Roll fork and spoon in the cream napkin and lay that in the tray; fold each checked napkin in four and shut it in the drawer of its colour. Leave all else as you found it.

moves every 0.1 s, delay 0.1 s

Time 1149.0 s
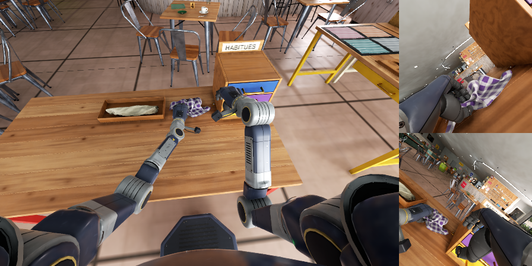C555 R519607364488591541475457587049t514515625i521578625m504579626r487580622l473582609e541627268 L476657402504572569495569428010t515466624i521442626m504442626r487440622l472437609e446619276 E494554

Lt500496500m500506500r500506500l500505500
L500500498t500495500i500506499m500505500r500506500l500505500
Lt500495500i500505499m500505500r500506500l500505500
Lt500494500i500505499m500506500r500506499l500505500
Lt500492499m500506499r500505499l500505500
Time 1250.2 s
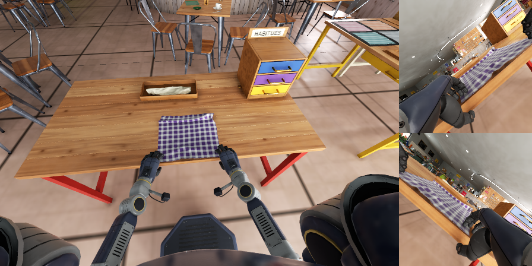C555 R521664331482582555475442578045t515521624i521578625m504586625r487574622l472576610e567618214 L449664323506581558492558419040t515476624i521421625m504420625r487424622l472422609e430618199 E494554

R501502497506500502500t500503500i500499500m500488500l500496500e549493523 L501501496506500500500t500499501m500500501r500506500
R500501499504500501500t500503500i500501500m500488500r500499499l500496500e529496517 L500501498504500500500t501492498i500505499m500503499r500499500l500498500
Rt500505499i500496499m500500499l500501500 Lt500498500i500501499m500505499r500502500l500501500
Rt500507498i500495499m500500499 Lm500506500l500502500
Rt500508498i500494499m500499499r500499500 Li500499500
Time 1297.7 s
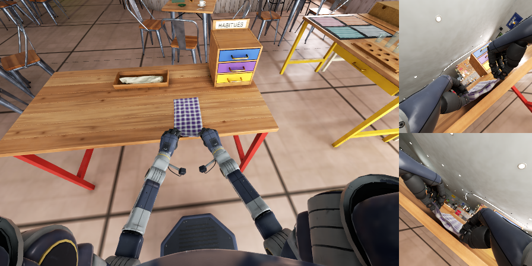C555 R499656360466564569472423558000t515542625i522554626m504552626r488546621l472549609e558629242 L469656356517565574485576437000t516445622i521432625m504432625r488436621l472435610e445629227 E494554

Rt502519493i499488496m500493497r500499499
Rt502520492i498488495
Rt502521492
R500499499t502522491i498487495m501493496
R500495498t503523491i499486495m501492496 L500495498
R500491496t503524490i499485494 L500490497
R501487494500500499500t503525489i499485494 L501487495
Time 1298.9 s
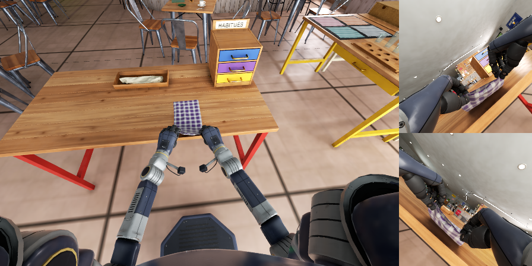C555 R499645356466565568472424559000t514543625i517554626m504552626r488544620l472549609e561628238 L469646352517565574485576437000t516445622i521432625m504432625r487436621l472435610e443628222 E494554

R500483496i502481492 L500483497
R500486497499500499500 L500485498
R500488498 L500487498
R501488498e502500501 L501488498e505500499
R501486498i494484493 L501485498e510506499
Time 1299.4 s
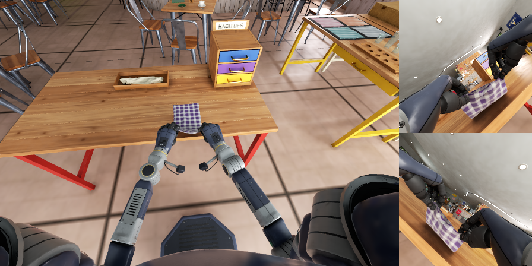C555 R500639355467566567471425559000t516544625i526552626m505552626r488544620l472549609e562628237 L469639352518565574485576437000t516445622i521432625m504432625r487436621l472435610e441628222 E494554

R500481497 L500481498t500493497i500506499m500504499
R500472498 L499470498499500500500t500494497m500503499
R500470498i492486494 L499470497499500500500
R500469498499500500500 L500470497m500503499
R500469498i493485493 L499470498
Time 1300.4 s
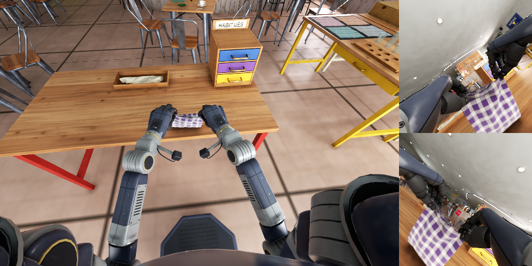C555 R499609354467567566471426560000t516544625i528551626m505552627r488544620l472549609e555629242 L469609350517567572484574435000t516446622i521433625m504432625r487437621l472435610e444629229 E494554

R501470498i491487494 L500471498
R501469499 L501470499
R500469499i493485493 L501469499
R500470499i497483492 L500469499
R500470499 L500470499
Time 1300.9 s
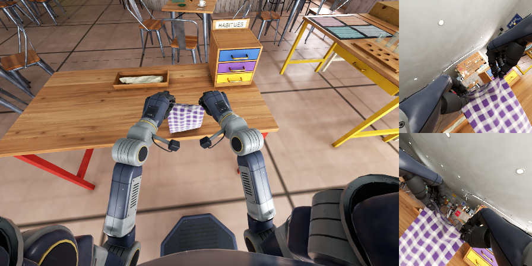C555 R500593353467567567471426560000t515545625i525553626m504552626r488544620l472549609e541630249 L470593350517567572484574435000t516446622i521433625m504432625r488437621l472435610e441630240 E494554

R500472498 L500472498
R501474498i491487494e470493517 L500474498
R501477498 L500477498
R500481498t503528486i493485493 L500481499
R501485498i498483493 L500484499
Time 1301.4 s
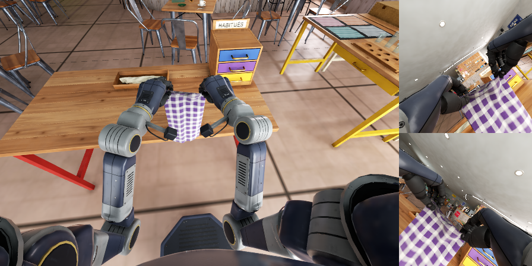C555 R500580353467567567471426560000t514545624i519555626m504552626r488544620l472549609e527626257 L470580350517567572484574435000t516446622i521433625m504432625r487437621l472435610e439628254 E494554

R501489498i500480492 L501488498
L501495497
R500503498 L501503497
R500511497i494482492 L501511497
R500519497500500499500 L501519497
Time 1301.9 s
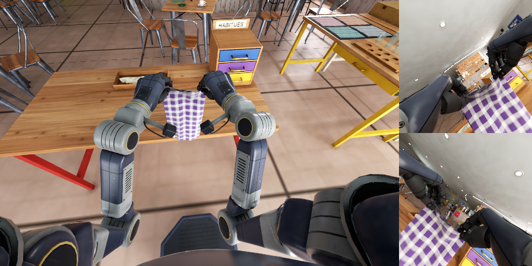C555 R500579352467567567471426560000t517545624i529553626m505552627r488544620l472549609e527626257 L470579349517567572484574435000t516446622i521433625m504432625r487437621l472435610e439628254 E494554

R500524497499500499500 L501524497500500501500
R500526496i491485493 L500526497499500501500
R501525496 L500524497
R500520497 L500520497
R500514498 L500514498
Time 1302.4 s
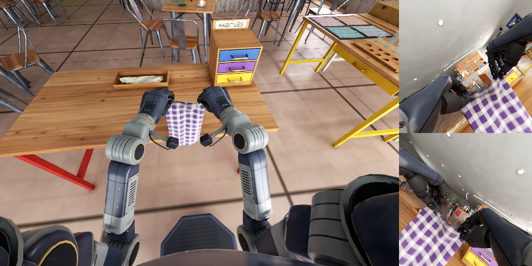C555 R500592351467568566470427561000t517546624i528553626m505552627r488544620l472549609e542630248 L470592348517568571484573434000t516446622i521433625m504432625r488437621l472435610e441630240 E494554

R500507499 L500507499
hold
R500499499499500500500
hold
hold
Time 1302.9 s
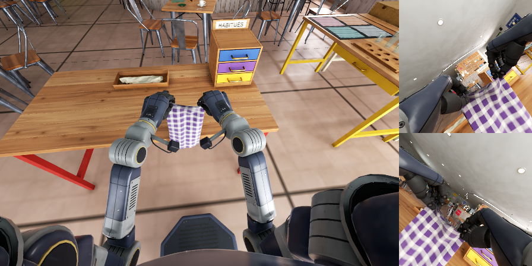C555 R500594351467568565470427561000t517546624i528553626m505552627r488544620l472549609e543630247 L470594348517568571484573434000t516446622i521433625m504432625r487437621l472435610e442630238 E494554

hold
hold
L500498499
hold
hold
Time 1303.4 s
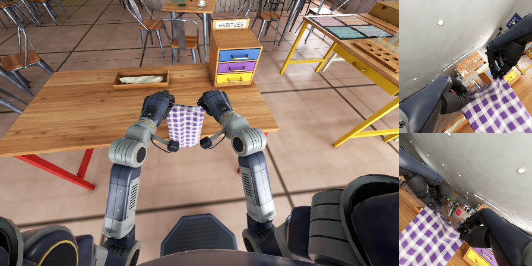C555 R500594351467568565470427561000t517546624i528553626m505552627r488544620l472549609e543630247 L470594348517568571484573434000t516446622i521433625m504432625r487437621l472435610e442630238 E494554

hold
hold
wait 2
R500500500
R499501505 L500501505499500500500
R499503511 L499503511
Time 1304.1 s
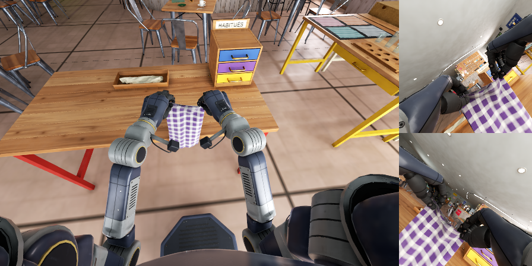C555 R500594352467568565470427561000t517546624i528553626m505552627r488544620l472549609e542630248 L470594349517569571484573433000t516446622i521433625m504432625r488437621l472435610e442630239 E494554

R498504517499500499500 L498504516
R498504520 L498504519499500500500
R497505521 L497505521
R498506522499500500500 L497506522499500500500
R498505522e479494515 L498506522499499501500
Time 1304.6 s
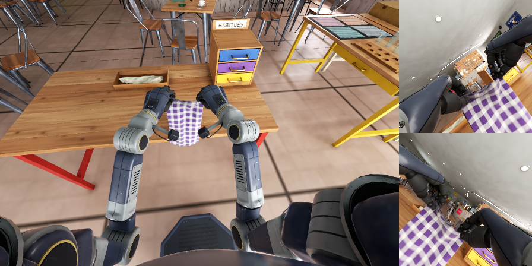C555 R498597363468570564469428563000t517546624i528553626m505552627r488544620l472549609e533628255 L468597360517570569484571432000t516446622i521433625m504432625r487437621l472435610e440629248 E494554

R498506521499500499500 L498505522
R498507520499500499500 L498506521499500500500
R499508519499500499500 L498508520498500500500
R499509519499500499500 L498509520
R499510520498500499500 L499510520499500501500
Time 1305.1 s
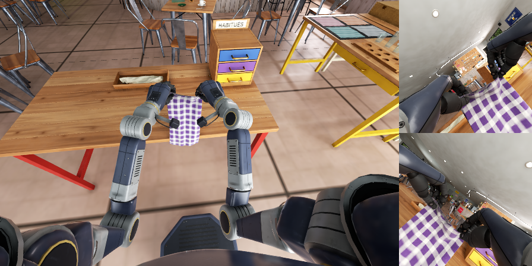C555 R497602375469572562468431564000t517546624i528553626m505552627r488544620l472549609e525625262 L467602372516572567483569430000t516446622i521433625m504432625r487437621l472435610e438627257 E494554

R499511520 L498511520498500501500
R499511519499501500500 L498511519
R498511519499501499500 L498512519499500500500
R498511519498500499500 L498511519498500500500
R498511518 L498511518498500501500
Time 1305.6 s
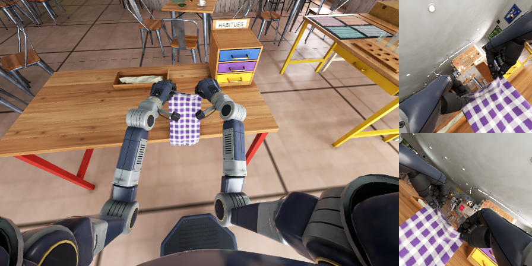C555 R496609386470575560467433567000t517546624i528553626m505552627r488544620l472549609e522622270 L466609383516575565483566427000t516446622i521432625m504432625r487437621l472435610e436624264 E494554

R499511518499500499500 L498511517499500501500
R499512518499500499500 L498511517499500500500
R498511518499500499500 L498511518499500500500
R498511518498500499500e493490515 L498511518498500501500
R499511518 L498511518
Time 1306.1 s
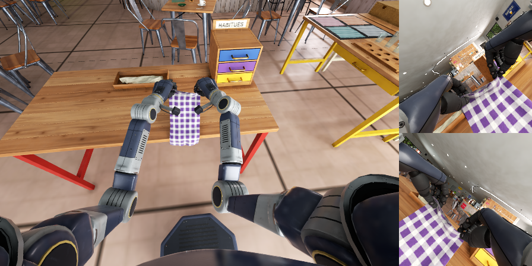C555 R495615397471577557466436569000t517546624i528553626m505552627r488544620l472549609e519618277 L464615393515577562482564425000t516446622i521432625m504432625r487437621l472435610e435621271 E494554

R498511518499501499500 L499512518499500500500
R498511517498501499500 L499512518498500500500
R499511516 L499510517t501491496i499507498m500504499
R499511515499500499500 L499509515499500501500t500493498i500505499
R499509514 L499509513499500501500
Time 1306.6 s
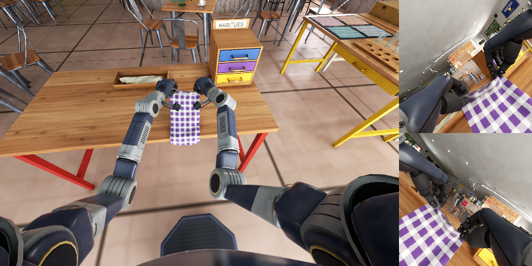C555 R494622406473579555465439571000t517546624i528553626m505552627r488544620l472549609e519613285 L464622403514579560481561423000t516446622i521432625m504433625r488437621l472435610e434616279 E494554

R499507512499500500500 L498508512499499500500m500503499
R499506509 L499506509499499500500i499506498r500501500
R500504507499500500500 L499504506
L500501503
R501500500 L500500500
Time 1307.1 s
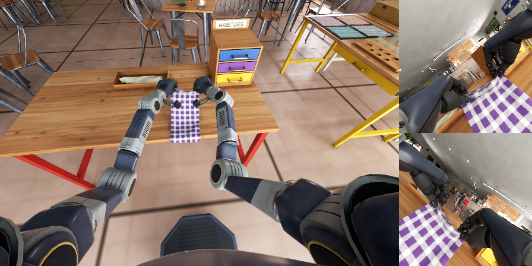C555 R493625411473580554465440572000t517546624i528553626m505552627r488544620l472549609e519610289 L463625408514580559482560422000t516445622i521432625m504433625r488437621l472435610e434613283 E494554

hold
hold
hold
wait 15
R499499501 L499499500
R497499503 L497499502
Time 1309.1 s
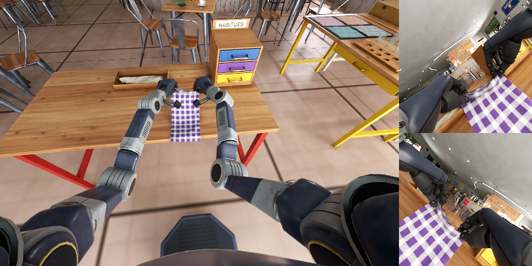C555 R493626412473580554465440572000t517546624i528553626m505552627r488544620l472549609e519610290 L463625408514580559482560422000t516445622i521432625m504433625r488437621l472435610e434613283 E494554

R496499505 L496499504
R495498506 L495499504
R495498506 L495499504
R496498506 L495498504
R497499505 L497499503
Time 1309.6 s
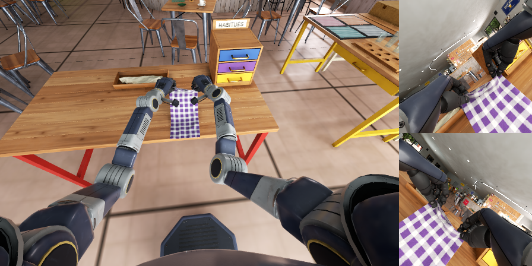C555 R490625415473580554465440572000t517546624i528553626m505552627r488544620l472549609e519607293 L460625411514580559482560422000t516445622i521432625m504433625r488437621l472435610e432611285 E494554

R498499503 L498499502
hold
hold
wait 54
R499500496 L499499495
R498500492 L498500492
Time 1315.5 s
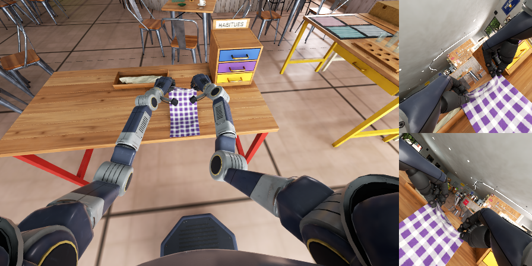C555 R490625416473580554465440572000t517546624i528553626m505552627r488544620l472549609e519606294 L459625412514580559482560422000t516445622i521432625m504433625r488437621l472435610e431611285 E494554

R498500489 L498500490
R499500488 L498500488
R499501486 L498500487
R500500486 L499501487
R500501485 L501502486
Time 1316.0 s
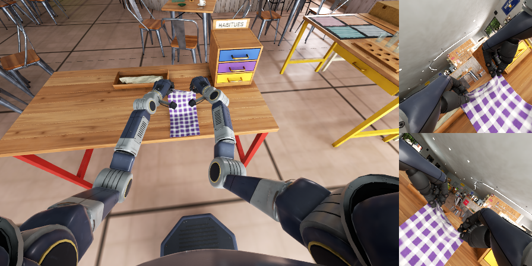C555 R489626411473580554465440572000t517546624i528553626m505552627r488544620l472549609e518611288 L458626406514580559482560422000t516445622i521432625m504433625r488437621l472435610e431615280 E494554

R501502484e497507488 L502502485
R502504483 L502503483
R502505481 L502504482
R503505480 L502505481
R503505480 L502505481m500503499
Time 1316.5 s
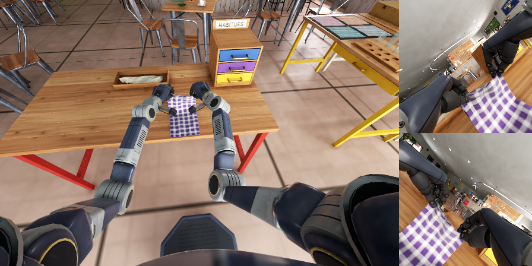C555 R489628402473580554465440572000t517546624i528553626m505552627r488544620l472549609e518616279 L459628398514580559482560422000t516445622i520432625m504433625r488437621l472435610e432620272 E494554

R503506481 L503505481
R502507481 L503506481
R502508481 L502508481
R502509482 L502509482
R502510482 L502510483
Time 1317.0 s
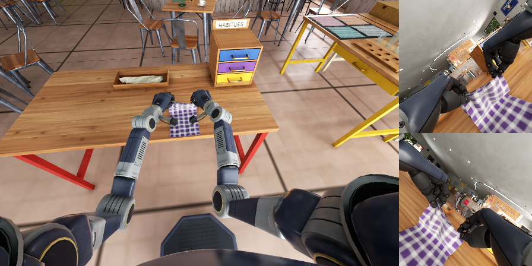C555 R490632392473580554465440572000t517546624i528553626m505552627r488544620l472549609e522622270 L460632388514580559482560422000t516445622i520432625m504434624r488437621l472435610e434625262 E494554

R503511482 L502511483
R503513482 L503513483
R503514482 L503513483
R502514483 L502513484
R502513484 L502513485
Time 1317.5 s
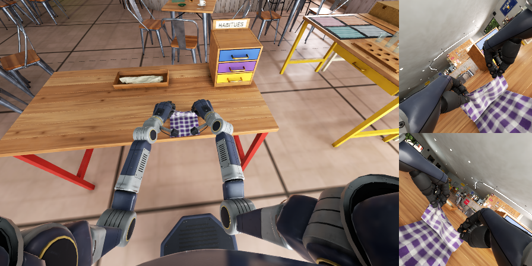C555 R492639383473580554465440572000t517546624i528553626m505552627r488544620l472549609e529626261 L461639379514580559482560422000t516445622i520432625m504434624r488437621l472435610e436628253 E494554

R502513484 L501513485
R502514484 L501513485
R501514484 L501514484
R502515484501500500500 L502515484
R501514484 L501514486
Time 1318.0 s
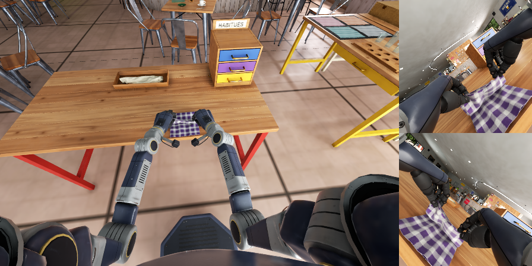C555 R492647374473580554465440572000t517546624i528553626m505552627r488544620l472549609e536629253 L462646371514580559482560422000t516445622i520432625m504434624r488437621l472435610e439629244 E494554

R501513486 L501513488501500500500
R501511489501500500500 L500511490
R501509492 L500509492501500500500
R502507494 L500507495
R501505496501500501500 L500505496501500500500
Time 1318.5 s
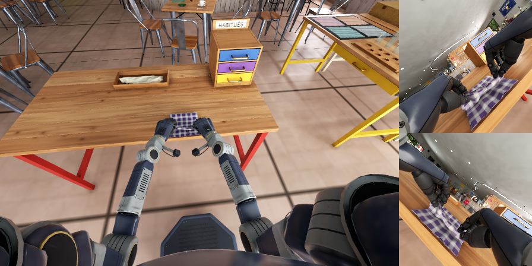C555 R493653369473579555465438571000t517546624i528553626m505552627r488544620l472549609e542630249 L462653366514579560482561423000t516445622i520432625m504434624r488437621l472435610e440630239 E494554

R501503498 L501503497
R501502498501500500500 L501502498501500499500
hold
Li500506499
hold
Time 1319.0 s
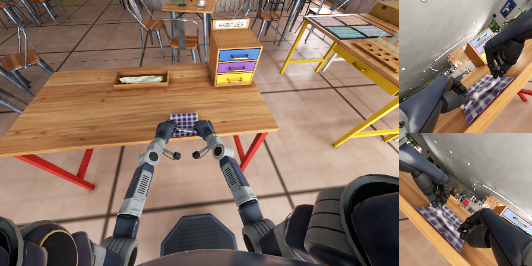C555 R493655368472578556465437570000t517546624i528553626m505552627r488544620l472549609e543630249 L463654365514578561482563424000t516445622i521432625m504434624r488437621l472435610e441630238 E494554

hold
R500499497 L500500497
R500499496 L500500495
R501500495 L501500493
R501500495t502526487 L501499494t500494497
Rt501518492i492488495m500494496r500503500l500502500 L501499496t500500499i500507499m500503500r500501500l500501500
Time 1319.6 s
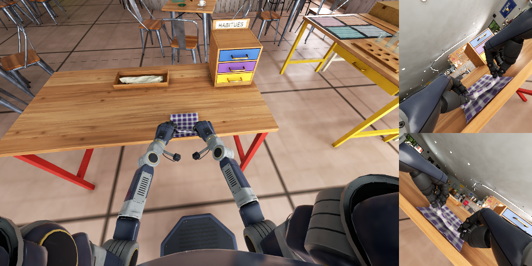C555 R493655367472578556465437570000t517546624i528553626m505552627r488544620l472549609e544630248 L463655363514578561482563424000t516445622i521432625m504434624r488437621l472435610e442630236 E494554

R500499497t499505497i493493497m500498497r500507501l500505500 L500500497t499513502i500506500
Rt499487500i495506499m499510499r499519503l499516501 Lt499518502m500503501r500499500l501500500
Rt500484500i498510499m500511499r500516502l500514500 Lt499521501r500499500
Rt500483500i497508498m500511499r500510500l500508500 Lt499514500l500499500
Rt500492500i499505499m500504500r500504499l501503499
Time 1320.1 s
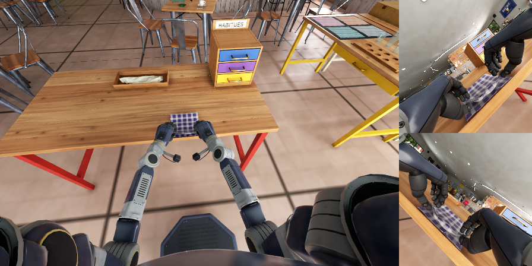C555 R493655366472578556465437570015t515532624i521563625m504563625r488561622l472564609e545630247 L463655363514578561482563424014t515467624i521438625m504438625r488437621l473435610e442630235 E494554

Rt500499500i499500500m500500501 Lt500502500
Rt500498501i500503501m500502501r500505500l500505500 Lt500504500i500496500m500496500r500496500l500496500
R500499498 L501499498
R500499497t500497500l500504500 L501499497i500496500m500496500r500496500
R501499495m500502500 L501499495
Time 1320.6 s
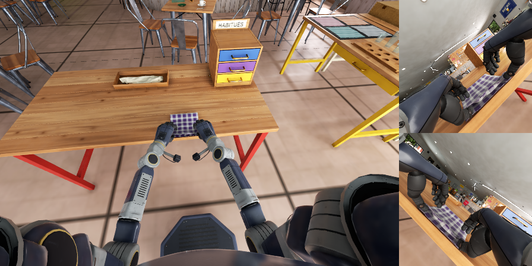C555 R493655366472578556465437570023t515528625i521566626m504566626r488567622l472569609e545630247 L463655362514578561482563424023t515472624i521434625m504434625r487433621l472431610e442630235 E494554

R501499492i500501500r500501500 L501500493t500501500i500498500l500499500
R501500489t500499500 L501500489m500499500
R502500486m500501500r500501500l500501500 L501499487t500502500m500499500r500499500l500499500
R502500484r500501500 L501500485
R501499484t500499500i500501500m500501500r500501500 L501500485i500499500m500499500l500499500
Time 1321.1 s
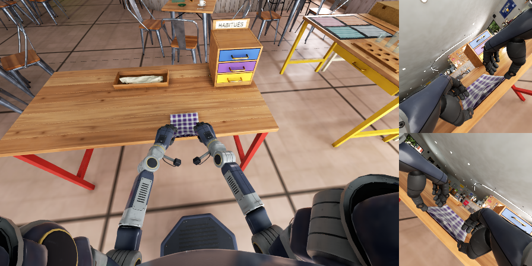C555 R494655360472578556465437570026t515526624i521567626m504568626r488568622l473570609e552630243 L464655357514578561482563424026t515474624i521432625m504433625r487432621l472430610e446629229 E494554

R501499486r500501500 L502500486
R501499488t500498500i500502500m500502500r500502500l500502500 L502499487t500501500i500499500m500498500r500498500l500498500
R500496489 L501496489
R500491490t500498500i500502500m500502500r500502500l500502500 L500491491t500502500i500498500m500498500r500498500l500498500e509497492
R501485492 L500485492e510497493
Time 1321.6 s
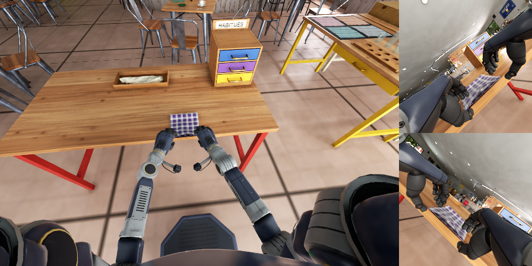C555 R495653354472578556465437570030t515524624i521569626m504570626r488570622l473572609e557629240 L464653351514578561482563424029t514475624i521431625m504430625r487430621l472428610e450628223 E494554

R501480492t500498500i500502500m500502500r500502500l500502500 L501480492t501503500i500498500m500498500r500498500l500498500e509498494
R500477493 L501477493e507498495
R500477493t500498501i500502500m500502500r500502500l500502500 L501477494i500498500m500498500r500498500l500498500e506498497
R500480494t500498501 L501480495
R500485496t500499500 L501484496
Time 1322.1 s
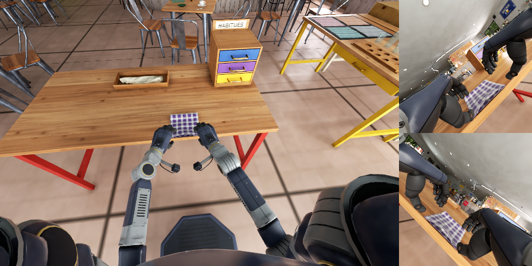C555 R495642351472578556465437570035t515522625i521572626m504572626r488573622l473574609e559628238 L465642348514578561482563424035t515478624i521428625m504428625r487427621l472426610e454627221 E494554

R500491498 L500491497
hold
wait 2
L500499499
L499499497 B502499500
L498499495 B503498500
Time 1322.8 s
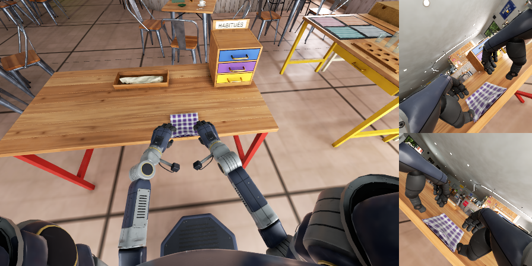C555 R495640350472578556465437570036t515522624i521572626m504572626r488573622l473575609e559628238 L465640347514578561482563424035t515478624i521428625m504428625r487427621l472426610e455627220 E494554

L498500494 B505498500
L498500493 B507497500
L497499491 B509496501
L496500490 B509495501
L497500488 B510494500
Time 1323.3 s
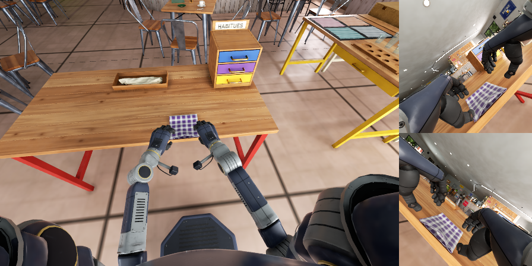C555 R495640351472578556465437570036t515522624i521572626m504572626r488573622l473575609e559628238 L463640343514578561482563424035t515478624i521428625m504428625r487427621l472426610e458626217 E494554

L496499486500501500500 B512494500
L495499486 B513494501
L495500487 B514493501
L494500485 B514492500
L495500484 B514493500
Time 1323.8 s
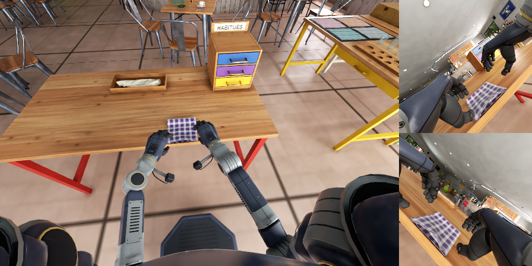C555 R495640351472578556465437570036t515522624i521572626m504572626r488573622l473575609e559628239 L461640336515578561482563424035t515478624i521428625m504428625r487427621l472426610e461623211 E494554

L495499484 B514493501
R500499498 L494499484 B514493501
L494500486e507493490 B514493500
L495501486e507494491 B513493500
L495500487e506494490 B513493501
